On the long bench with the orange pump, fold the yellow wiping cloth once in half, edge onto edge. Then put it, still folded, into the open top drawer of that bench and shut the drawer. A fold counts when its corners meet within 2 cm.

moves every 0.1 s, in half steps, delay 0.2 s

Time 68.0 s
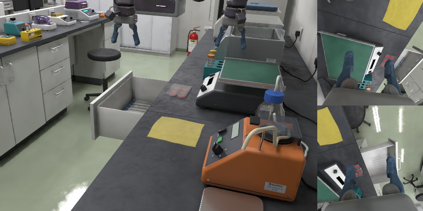C524 R471561520500600500404500526072e437478561 L561557506500600500404500527072e550459552

hold
B501499502
B502496507
B505493513
B508489520
B510486528
B512482535
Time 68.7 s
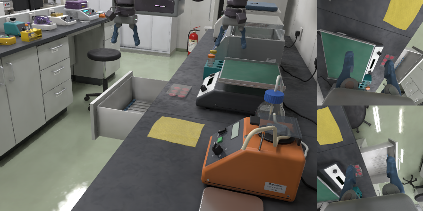C524 R472561519500600500403500524072e435478558 L562557507500600500403500524072e549459553

B515479540
B518476546
B520473552
B521471557
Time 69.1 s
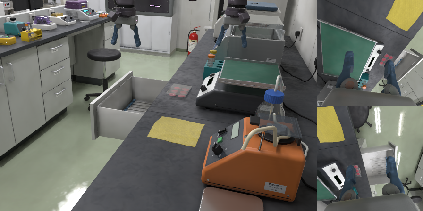C524 R472561514500600500401500513072e432478548 L563557512500600500401500513072e545459556

B523468562
B526466566
B528464570
B529463574
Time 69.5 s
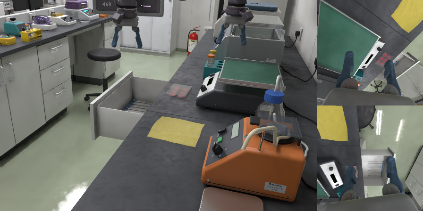C524 R475561506500600500400500495072e429478531 L565557520500600500400500495072e539459561

B530461578
B531460580
B532459581
B532458583
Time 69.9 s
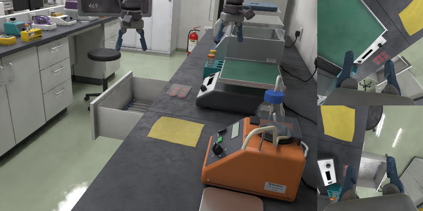C524 R480561497500600500404500472072e430478510 L564557531500600500404500473072e530459564

B533458584
B533458584
B533458584
B532458583
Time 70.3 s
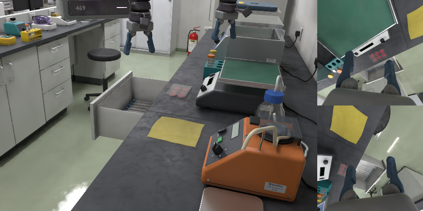C524 R488561488500600500414500449072e436478488 L561557542500600500414500449072e519459566

B532459582
B531460580
B530461577
B529462574
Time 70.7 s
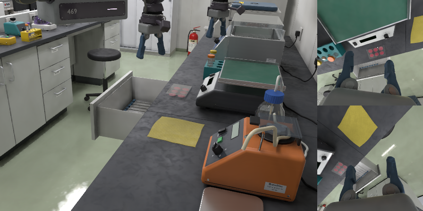C524 R498561481500600500429500429072e447478469 L555557552500600500429500429072e509459565

B527464570
B526466566
B524469562
B522471557
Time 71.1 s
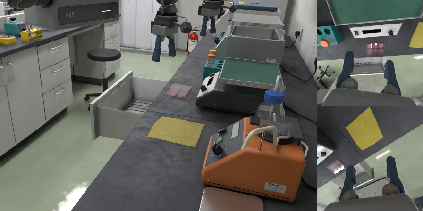C524 R508561478500600500447500415072e461478455 L548557559500600500447500415072e500459561

B519474552
B517476546
B515479540
B512482534
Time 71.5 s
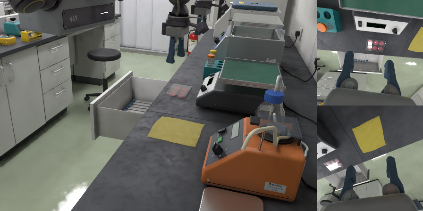C524 R516561477500600500462500408072e472478446 L542557564500600500462500408072e494459558

B510486527
B507489521
B505493514
B503497507
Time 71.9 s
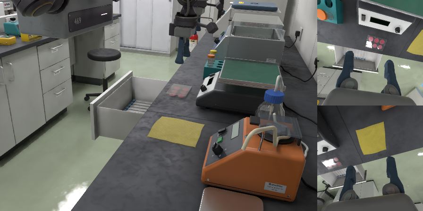C524 R520561477500600500471500404072e479478443 L538557566500600500471500404072e491459556

hold
hold
hold
hold
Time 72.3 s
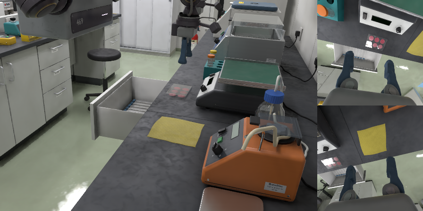C524 R522561477500600500473500404072e480478442 L537557566500600500473500404072e491459556

hold
L500502500
R500498500e498502499 L500506500e500506500
Re496506500 L500512500e500512500
Re491510501 L500520500e498520499
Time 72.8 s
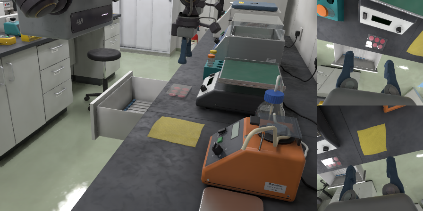C524 R521561477500600500473500404072e480478442 L537557566500600500473500404072e491459556

Re489512500 L500526500e498528499
Re487516501 L500532500e500534500
Re487520501 L500538500e500538500
Re484524502 L500544500e500544500
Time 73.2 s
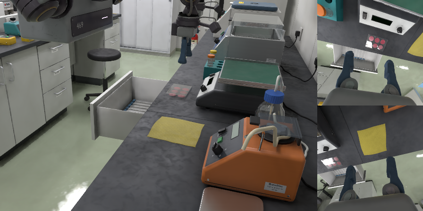C524 R521561477500600500473500404072e479480442 L537561566500600500473500404072e491464556

Re481526503 L500548500e500548500
Re481528505 L500550500e500550500
Re480528507 L500550500e500550500
Re482530508 L500552500e500550500
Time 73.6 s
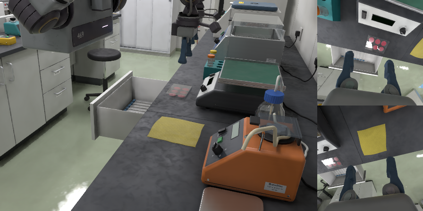C524 R521561477500600500473500404072e476484443 L537569566500600500473500404072e491472556

Re481530510 L500552500e500550500
Re481532510 L500550500e500550500
Re480532512 L500548500e498548499
Re482532512 L500544500e496546499
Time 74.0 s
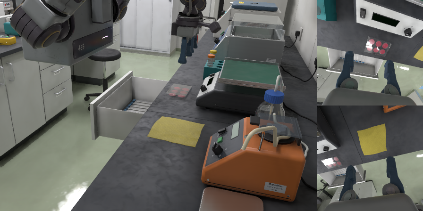C524 R521561477500600500473500404072e472489444 L537578566500600500473500404072e491481556

R500502500e485530511 L500538500e498540499
Re487526510 L500532500e498534499
Re490520509 L500526500e500528500
R500502500 L500522500e500520500
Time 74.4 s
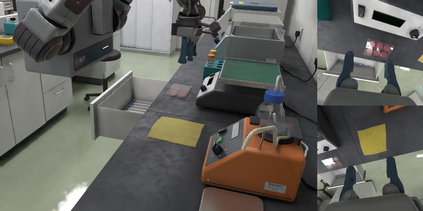C524 R521561477500600500473500404072e469495446 L537585566500600500473500404072e491488555

L500514500e500514500
hold
hold
hold
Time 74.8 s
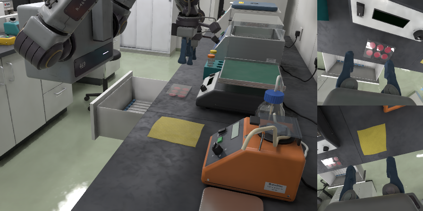C524 R521561477500600500473500404072e468497447 L537589566500600500473500404072e491491555

R493512497500488500460 L492506482500512500460
R486526492500476500460 L483510461500526500460
R478536489500466500460 L474514440500538500460
R477540487500460500461 L473514433500542500460
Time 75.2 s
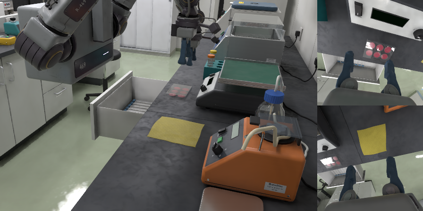C524 R520563476500600500479500402067e468497445 L536589564500600500466500406069e491491554

R477542489500458500500 L472514431500546500466
R475542488500458500500 L472516431500546500500
R475542486500458500500 L470516430500546500500
R475542486500458500500 L470516430499546502500
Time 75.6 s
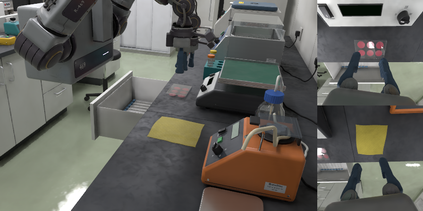C524 R516570474500600500503500400032e468496440 L531592552500600501442501418035e489490547

R475542486500458500500 L470516430499546502500
R475542488500458500500 L470516430499546502500
R475542488500458500500 L471516428498546499500
R475542488501458503500 L471514428498546499500
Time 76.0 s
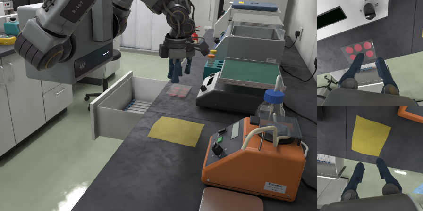C524 R512577472501600500529500404028e468496437 L526595539500600501422500438028e488490539

R475542486501458503500 L470514430500546500500
R475542486500458500500 L472514431500546500500
R475542486500458500500 L470516430499546502500
R475542488500458500500 L470516430499546502500
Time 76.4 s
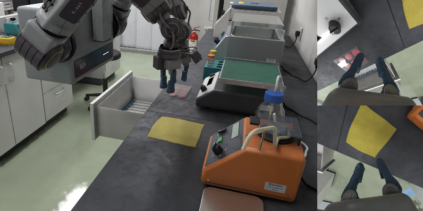C524 R508585469500600500553500415028e469497435 L521597527500600501407501462028e487490532

R475542486500458500500 L470516430500548500500e500508474
R475542488500456500500 L472516429498546499500e503508482
R475542488500458500500 L472514429498546499500e510508491
R475542488500458500500 L472514431498546499500e514512491
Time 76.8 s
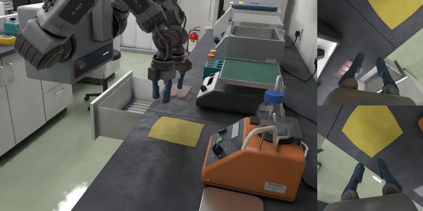C524 R503593467500600500573500432028e470498434 L515600514500600501400500490028e486492526

R475542486500458500500 L470514430500546500500e515514489
R475540486500458500500 L470514430499546502500e515516484
R478536489500462500500 L473514438499540502500e515518484
R482530491500470500500 L478512448498534499500e515516489
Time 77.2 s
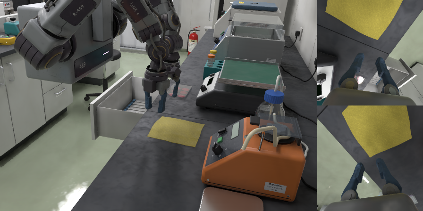C524 R499600465500600500588500453028e472500435 L510603501500600500402500519028e488494523

R490520494500482500500 L487508469498522499500e511510494
Le507504499
L500500496
hold
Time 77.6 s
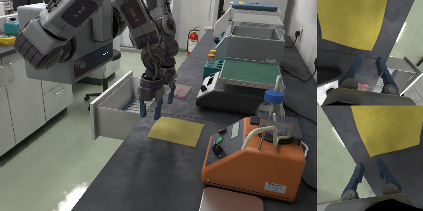C524 R496604463500600500594500466028e473501435 L507604495500600500406500534028e490496522

hold
R503526497500496500500 L502526501500496500500
R506552496500494500500 L506552502500494500500
R509572495500494500500 L506572502e551554480
R506572496 L503572503500496500500e551556486
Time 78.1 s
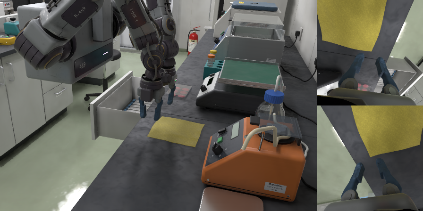C524 R497607463500600500594500467028e475503436 L508607495500600500406500533028e493499520

R503558497 L499558502e541548488
R500540500 L499540502e523532490
R498520499 L500520500
R500508500
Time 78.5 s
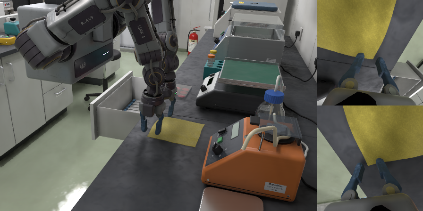C524 R498618463499600500595501469028e481511438 L508618495499600500405499531028e500507517

hold
hold
R500506500500500500472 L498506499500500500473
hold
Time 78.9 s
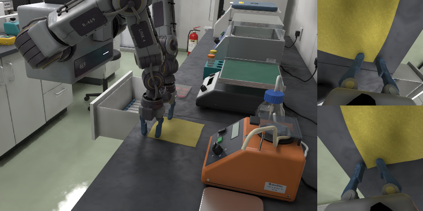C524 R498619462500600500595500469028e481511438 L508619495500600500405500531027e500508517

hold
hold
hold
L495504502
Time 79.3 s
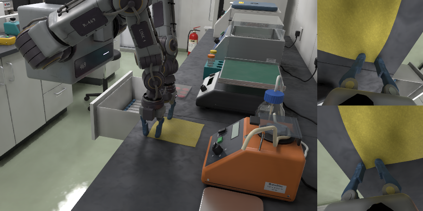C524 R499620462501600499595499469014e481512438 L509620495501600499405501531014e500508517

hold
R497502501
hold
hold
